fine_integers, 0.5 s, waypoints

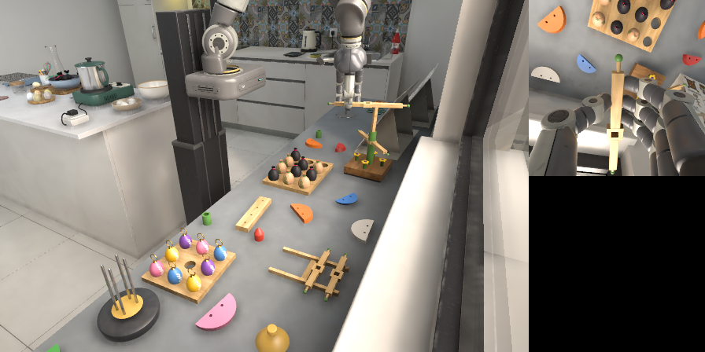R 534 39 1131, 1 9 -100, -29 95 9, 10, tips 0 -18 176, 30 16 178, 0 15 178, -30 16 178. Base. Camera 840 -1044 1451, -45 76 -48, 87 49 -3
53355,3873,113113,-4555,30764,1407,1041,0,-1834,17583,3034,1551,17809,0,1538,17824,-3034,1599,17791,0,0,0

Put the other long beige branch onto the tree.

54456,17064,112477,-10453,29452,1640,0,0,-431,17091,3034,921,17628,0,562,17445,-3034,848,17513,-9,1,-1
